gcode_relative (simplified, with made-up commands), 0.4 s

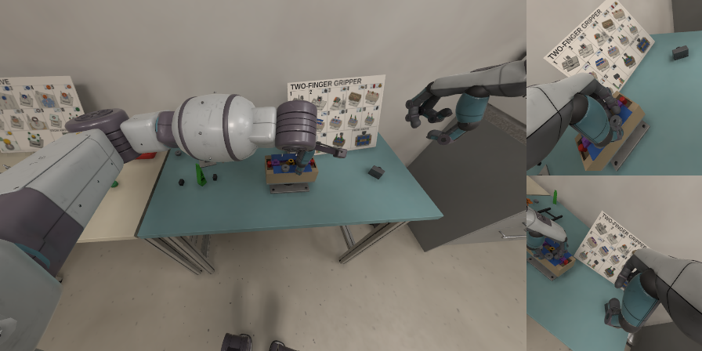R 614 -297 300, 0 0 -100, 90 43 0, 13, tips 24 34 133, 26 82 135, 9 54 93. L 616 -36 130, 1 0 -100, -99 17 -1, 26, tips 22 -35 153, 34 -81 154, 9 -81 154. Base. Head 11 51. Camera 202 15 561, 62 12 -77, 18 -98 0

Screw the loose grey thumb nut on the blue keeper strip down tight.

T1 G91 G1 X0.0 Y0.0 Z0.0 A0.0 B0.0 C0.0 S13.9
T2 G91 G1 X0.1 Y-0.8 Z0.0 A-0.1 B0.0 C-0.5 S17.4
T2 M100 (thumb) -0.3 -4.0 0.0
T2 M100 (index) 0.0 4.1 0.0
T2 M100 (middle) -0.1 3.6 -0.1
